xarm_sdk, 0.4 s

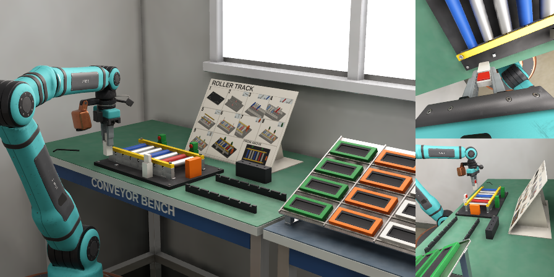R 257 182 920, -1 1 -100, 15 -99 -1, 25. Base. Camera -496 -1936 1508, 46 85 -25, 88 -48 -1
arm.set_servo_cartesian([257.1, 182.4, 919.9, -179.2, 0.2, 8.7])
arm.set_gripper_position(196)
base.move(0.0, 0.0, 0.0)

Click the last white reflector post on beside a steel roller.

arm.set_servo_cartesian([273.2, 152.9, 903.1, -180.0, -0.2, 16.7])
arm.set_gripper_position(1)
